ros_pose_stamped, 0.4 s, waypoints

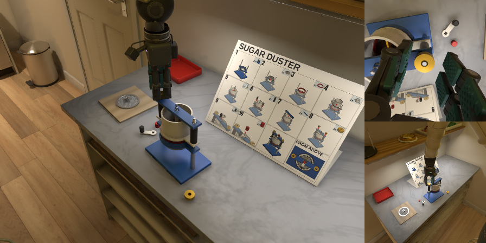R 567 -371 226, 0 0 -100, 83 55 0, 44. Base. Camera -46 -655 680, 72 25 -65, 33 -94 0
pose: {position: {x: 0.5674, y: -0.3710, z: 0.2260}, orientation: {x: 0.474, y: 0.881, z: 0.002, w: 0.000}}
gripper: {position: 0.0443}
base: {forward: 0.0000, left: 0.0000, turn_left: 0.000}

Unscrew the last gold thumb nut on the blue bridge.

pose: {position: {x: 0.5679, y: -0.3718, z: 0.2119}, orientation: {x: 0.474, y: 0.881, z: 0.002, w: 0.000}}
